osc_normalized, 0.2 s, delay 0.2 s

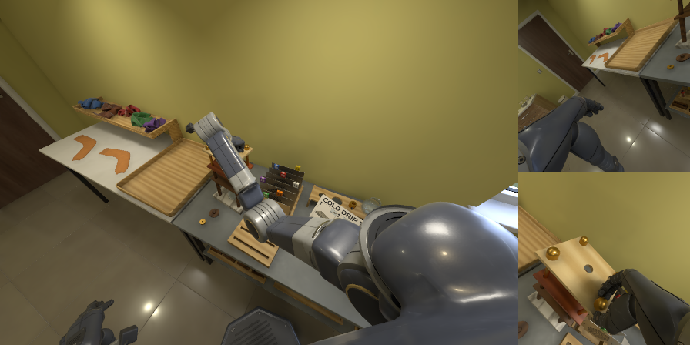R 645 -171 388, 0 0 -100, 68 -73 0, 26, tips 14 26 124, 24 68 126, 6 67 125, -10 43 56, -22 41 51. L 297 295 255, 12 3 -99, -95 -28 -13, 96, tips 15 12 123, 21 -106 124, 4 -106 125, -13 -107 122, -28 -104 102. Base. Head -26 46. Camera 106 -35 861, 63 -30 -72, -44 -90 0

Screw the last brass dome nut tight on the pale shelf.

[0.001, -0.004, 0.001, -0.003, 0.002, 0.614, 0.33, 0.000, 0.000, 0.000, 0.000, 0.000, 0.000, 0.000, 0.000, 0.000, 0.007, -0.015, 0.026, 0.002, -0.003, 0.010, 0.000, 0.000, 0.000, 0.000, 0.000, 0.000, -1.00, 0.000, 0.000, 0.000, 0.000, 0.000, 0.000, 0.000, 0.000, 0.000, 0.000, 0.000, 0.000, 0.000, 0.000, 0.000, 0.000, 0.000, 0.000, 0.000, 0.000]
